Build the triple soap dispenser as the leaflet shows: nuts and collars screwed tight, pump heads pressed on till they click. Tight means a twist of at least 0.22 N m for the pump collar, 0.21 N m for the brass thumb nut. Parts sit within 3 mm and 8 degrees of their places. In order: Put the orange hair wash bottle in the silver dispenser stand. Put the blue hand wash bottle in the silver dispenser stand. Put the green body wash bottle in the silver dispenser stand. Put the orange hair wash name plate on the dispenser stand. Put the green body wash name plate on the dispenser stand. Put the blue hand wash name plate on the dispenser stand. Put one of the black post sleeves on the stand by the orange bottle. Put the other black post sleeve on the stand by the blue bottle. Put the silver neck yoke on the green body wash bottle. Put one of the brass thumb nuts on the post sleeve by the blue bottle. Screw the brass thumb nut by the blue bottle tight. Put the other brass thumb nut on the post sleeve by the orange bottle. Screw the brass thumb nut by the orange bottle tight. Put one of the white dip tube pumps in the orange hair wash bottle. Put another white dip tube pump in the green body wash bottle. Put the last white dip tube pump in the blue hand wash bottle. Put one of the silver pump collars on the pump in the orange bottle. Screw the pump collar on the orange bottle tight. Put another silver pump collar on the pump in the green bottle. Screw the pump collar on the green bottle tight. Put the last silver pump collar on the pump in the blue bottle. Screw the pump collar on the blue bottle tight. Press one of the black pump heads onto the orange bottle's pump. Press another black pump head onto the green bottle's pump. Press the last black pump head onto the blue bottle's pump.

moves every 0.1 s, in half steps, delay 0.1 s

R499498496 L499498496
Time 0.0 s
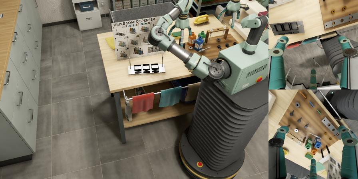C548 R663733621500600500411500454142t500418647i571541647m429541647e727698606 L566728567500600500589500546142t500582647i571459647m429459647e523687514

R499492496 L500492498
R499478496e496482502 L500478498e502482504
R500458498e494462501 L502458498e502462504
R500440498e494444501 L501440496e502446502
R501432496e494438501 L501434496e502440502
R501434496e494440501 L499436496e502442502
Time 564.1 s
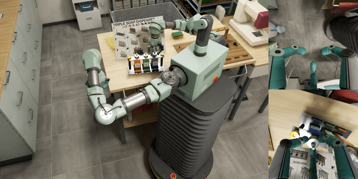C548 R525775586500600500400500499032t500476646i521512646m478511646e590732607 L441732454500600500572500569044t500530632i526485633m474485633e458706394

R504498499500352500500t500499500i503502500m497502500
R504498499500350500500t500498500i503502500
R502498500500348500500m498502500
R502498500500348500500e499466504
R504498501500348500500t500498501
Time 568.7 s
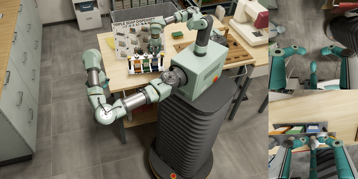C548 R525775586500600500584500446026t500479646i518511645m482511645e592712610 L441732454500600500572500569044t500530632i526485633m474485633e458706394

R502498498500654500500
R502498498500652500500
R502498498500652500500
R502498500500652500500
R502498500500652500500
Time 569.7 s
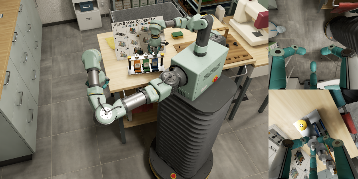C548 R525776586500600500413500450026t500479646i518511645m482511645e591727608 L441732454500600500572500569044t500530632i526485633m474485633e458706394

R502500500500616500500
R504498499500580500500t500515493i483488490m516487491
R504498499t500512495i487490493m512489493
hold
hold
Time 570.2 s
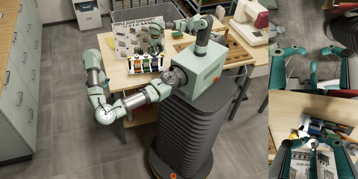C548 R525776586500600500402500520027t500479646i519511645m482511645e590734607 L441732454500600500572500569044t500530632i526485633m474485633e458706394

hold
hold
Rt500510496i490493495m509492495
R504498499500494500500t500503499i496497499m503497499
R504498499500472500500t500499500i501500500m499500500
R504498499500444500500t500498500i502501500m498501500
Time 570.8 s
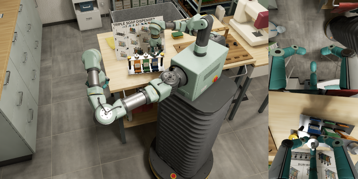C548 R525776586500600500402500521028t500478646i519511646m481511646e590734607 L441732454500600500572500569044t500530632i526485633m474485633e458706394

R504498499500410502500t500497500i503501500m498502500
R504498499500384502500t500496500i504502500m497502500
R502498500500370502500t500495500i505503500m496503500
R502498500500362500500t500496500
R502496500500360500500m497502501
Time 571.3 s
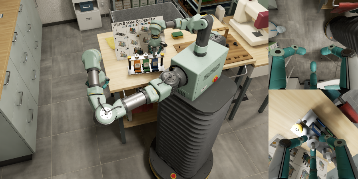C548 R525776586500600500410500456039t500472646i524514646m477513646e591729608 L441732454500600500572500569044t500530632i526485633m474485633e458706394

R502496502500358500500i501501501
R502496500500358500500
R504498499500358500500
R504498499500360500500
R504498499500360500500
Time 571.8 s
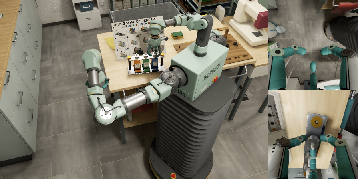C548 R525776586500600500484500401043t500471646i526515647m474515647e591721609 L441732454500600500572500569044t500530632i526485633m474485633e458706394

R504498499500358500500
R504496499500358502500
R502496500500358502500
R502498500500358500500
R502498500500358500500
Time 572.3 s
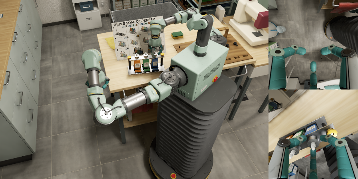C548 R525776586500600500571500430043t500471646i526515647m474515647e591713610 L441732454500600500572500569044t500530632i526485633m474485633e458706394

R502496500500358500500
R504496499500358500500
R504496499500358500500
R504498499500358500500
R504498501500360500500
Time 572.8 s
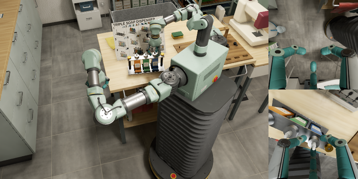C548 R525776586500600500598500519043t500471646i526515647m474515647e591707610 L441732454500600500572500569044t500530632i526485633m474485633e458706394

R502498502500360500500
R502498500500358500500
R502498500500358500500
R502498500500360500500
R502498500500372500500
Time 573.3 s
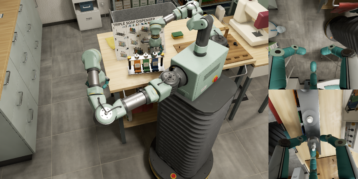C548 R525776586500600500542500591043t500471646i526515647m474515647e590701609 L441732454500600500572500569044t500530632i526485633m474485633e458706394

R504498499498392500500
R504498499500428500500
R504498499498460500500
hold
R502498502500494500500
